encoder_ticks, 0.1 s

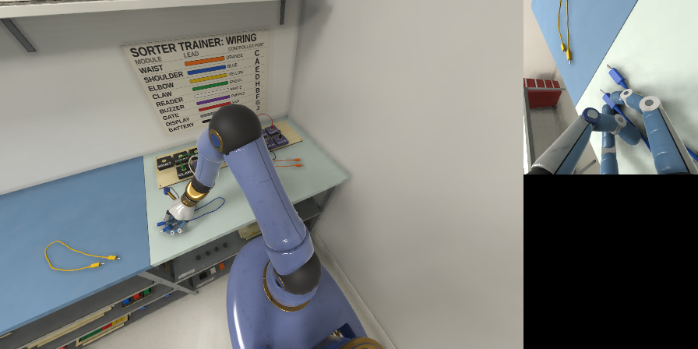R joints -10 33 13 122 77 39 37, 407 320 14, -5 73 -68, 5 -68 -74, 18, tips 0 28 101, 12 1 144, -11 1 143. Torso joints 455. Base. Camera 9 117 654, 57 -28 -77, -44 -90 0
1937,2424,2193,3435,2927,2496,2473,18,0,28,101,12,1,144,-11,1,143,455,0,0,2048

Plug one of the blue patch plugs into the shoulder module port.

1937,2424,2193,3435,2927,2497,2473,3,0,27,99,-2,0,137,3,-1,136,455,0,0,2048
